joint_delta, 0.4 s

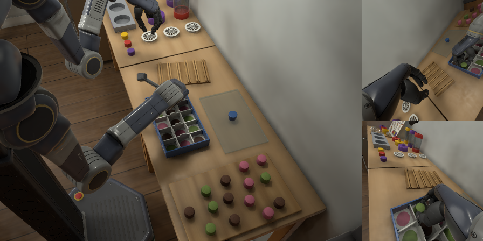R joints -39 15 6 76 27 -56 -16, 410 140 36, -19 28 -94, 70 71 7, 12, tips 15 28 124, 15 67 125, 6 43 71, -10 41 63, -21 39 57. L joints 19 19 22 117 27 -112 -45, 399 326 211, 0 0 -100, -94 33 0, 13, tips 15 -33 124, 24 -61 126, 6 -61 126, -10 -40 66, -22 -39 59. Torso joints 727. Base. Camera 249 -578 852, 18 59 -79, 96 -29 0

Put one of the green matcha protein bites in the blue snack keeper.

R500499500496501505498499t500499500i500500500m500500500r500500500l500500500 L500500500499500500500501t500500500i500501500m500500500r500500500l500500500 B500500500
